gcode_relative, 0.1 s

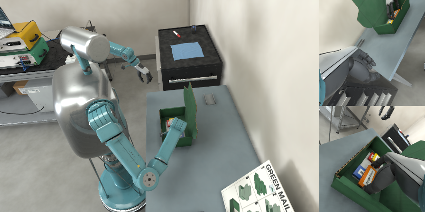R 383 -188 38, 0 0 -100, 32 95 0, 82, tips 16 0 125, 21 96 127, 4 99 125. L 375 263 117, 0 0 -100, -71 70 0, 23, tips 15 -28 124, 21 -66 125, 4 -66 125. Base. Camera 113 -855 988, 21 68 -70, 92 -38 -9

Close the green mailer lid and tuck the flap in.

T1 G91 G1 X-0.5 Y-0.2 Z12.5 A0.0 B0.0 C0.0 S86.8
T1 M100 (thumb) 0.0 -2.9 0.0
T1 M100 (index) 0.0 2.0 -1.0
T2 G91 G1 X0.0 Y0.0 Z0.0 A0.0 B0.0 C0.0 S23.6
